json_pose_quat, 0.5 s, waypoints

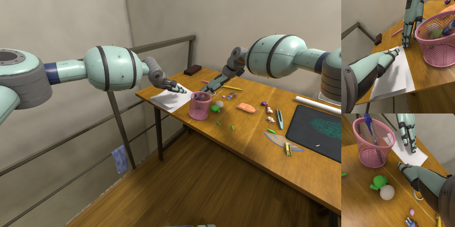R 678 -251 756, -11 -23 -97, 43 86 -26, 30, tips 55 104 74, 27 143 97, 5 154 101, -17 145 98. L 662 -29 760, -1 0 -100, -85 53 0, 28, tips 56 -104 75, 27 -143 97, 4 -150 107, -17 -142 101. Camera 131 -4 1124, 78 -3 -63, -4 -100 0
{"right": {"position": [0.678, -0.251, 0.756], "rotation": [0.027, -0.227, -0.965, 0.127], "gripper": 0.030, "thumb": [0.055, 0.104, 0.074], "index": [0.027, 0.143, 0.097], "middle": [0.005, 0.154, 0.101], "ring": [-0.017, 0.145, 0.098]}, "left": {"position": [0.662, -0.029, 0.760], "rotation": [0.003, 0.487, -0.873, -0.001], "gripper": 0.028, "thumb": [0.056, -0.104, 0.075], "index": [0.027, -0.143, 0.097], "middle": [0.004, -0.150, 0.107], "ring": [-0.017, -0.142, 0.101]}}

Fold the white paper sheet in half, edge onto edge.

{"right": {"position": [0.678, -0.251, 0.744], "rotation": [0.029, -0.226, -0.965, 0.129], "gripper": 0.029, "thumb": [0.056, 0.104, 0.074], "middle": [0.004, 0.154, 0.102], "ring": [-0.017, 0.144, 0.098]}, "left": {"position": [0.660, -0.031, 0.737], "thumb": [0.056, -0.103, 0.075], "index": [0.027, -0.142, 0.098], "middle": [0.004, -0.154, 0.102], "ring": [-0.017, -0.145, 0.097]}}
